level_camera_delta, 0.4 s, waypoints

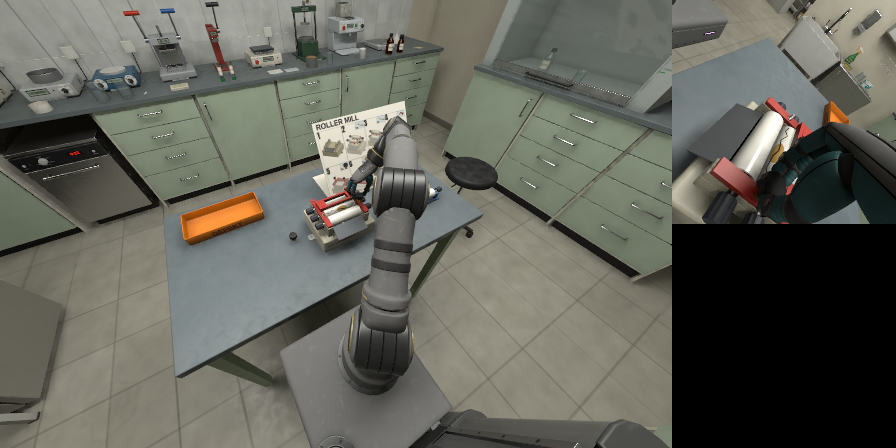R 77 498 549, 1 100 1, -93 1 -37, 20, tips 13 22 104, 18 56 105, 3 55 105. Base. Head -29 50. Camera 642, 0 76 65, 100 0 0

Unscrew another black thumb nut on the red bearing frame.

R500501500499511501505t500497500i500503500m500503500 B500500500 E504496
